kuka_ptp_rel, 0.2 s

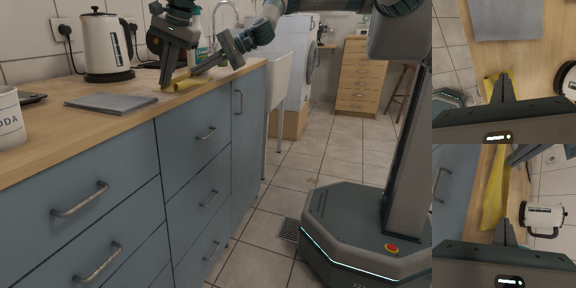R joints 93 -22 -110 77 -151 63 23, 656 380 930, 78 42 -46, 50 1 86, 2. L joints -47 116 31 92 101 -53 -70, 650 565 930, 34 0 -94, 94 2 34, 2. Torso joints 638. Camera 162 1216 1085, 41 -82 -41, -90 -44 -2

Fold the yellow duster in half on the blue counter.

R: PTP_REL {A1 -0.26, A2 -0.02, A3 -0.08, A4 -0.78, A5 -0.03, A6 -0.70, A7 -0.33}
R: GRIP(17.0)
L: PTP_REL {A1 -0.73, A2 0.49, A3 0.28, A4 -0.94, A5 0.73, A6 0.22, A7 -0.64}
L: GRIP(12.2)
